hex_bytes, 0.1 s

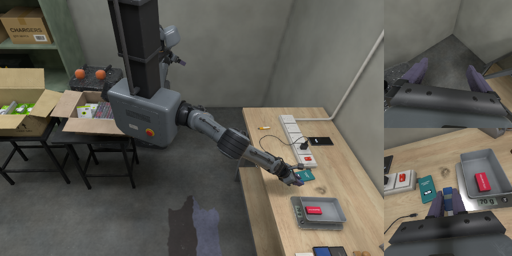R 571 1031 661, 78 63 1, 1 0 -100, 23. L -70 921 1640, 57 64 51, 67 0 -74, 94. Base. Camera 2021, 2 71 71, 100 -3 0

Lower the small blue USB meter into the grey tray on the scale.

8138758087DF810801DD4800800800800800800000800800800
